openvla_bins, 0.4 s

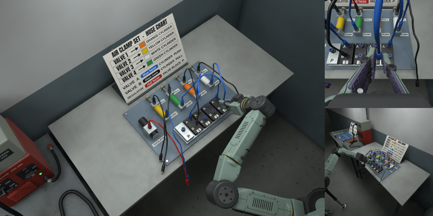R 288 -22 1390, -39 -8 92, 78 -56 28, 13. Base. Camera 2236, -5 -49 -87

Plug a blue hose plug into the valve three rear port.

89 114 171 133 125 130 0 128 128 128
